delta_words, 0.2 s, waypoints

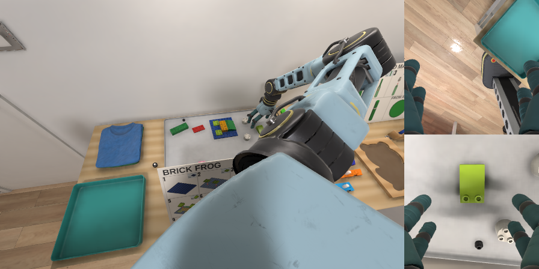R 304 627 523, 1 100 0, -96 0 -29, 90, tips 19 -53 131, 19 53 131, -19 54 131, -19 -53 131. L -528 306 -56, 0 100 0, 67 0 74, 112, tips 19 66 131, 19 -66 131, -19 -66 131, -19 66 131. Base. Head -48 55. Camera 676, 0 82 57, 100 0 0

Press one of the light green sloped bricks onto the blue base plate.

R down 3 near 2 close 20t500511496i500489496m500489497r500511496 L right 0 B500500500
